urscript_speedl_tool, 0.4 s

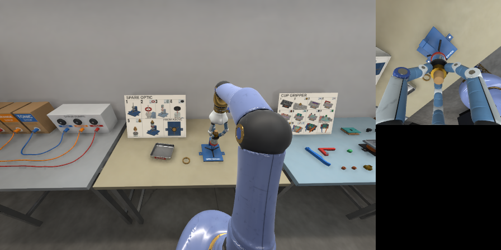R 152 467 509, 0 100 0, 20 0 -98, 29, tips 0 -22 146, 19 12 146, -20 11 146. Base. Camera 1492, 0 63 78, 100 0 0

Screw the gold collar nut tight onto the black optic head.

speedl(in_tool([-0.001, 0.000, -0.004, 0.00, 0.00, -1.72]), a=5)
rq_move(180)
set_thumb([0.000, -0.012, 0.003])
set_index([0.019, 0.012, 0.002])
set_middle([-0.018, 0.012, 0.002])
set_base([0.000, 0.000, 0.000])
